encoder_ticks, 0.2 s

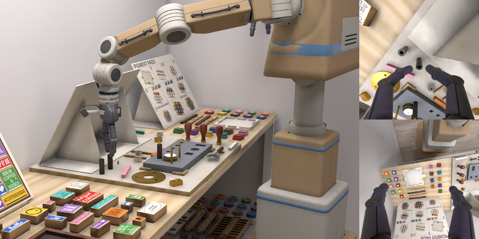R joints 132 30 -93 124 -84 40 96, 286 -194 401, 0 0 -100, 0 100 0, 126, tips 0 -74 146, 0 74 147. L joints 81 42 -122 37 -59 25 -120, 427 545 76, 0 0 -100, 83 -56 0, 27, tips 0 22 146, 0 -21 146. Torso joints 600. Base. Camera -598 1701 540, 54 -81 -23, -83 -56 1
3550,2386,992,3461,1094,2502,3139,126,0,-74,146,0,74,147,2966,2529,660,2472,1382,2330,687,27,0,22,146,0,-21,146,600,0,0,2048

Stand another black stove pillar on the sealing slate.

3550,2386,992,3461,1094,2502,3139,126,0,-74,146,0,74,147,2942,2514,654,2442,1402,2345,690,27,0,22,146,0,-21,146,600,0,0,2048
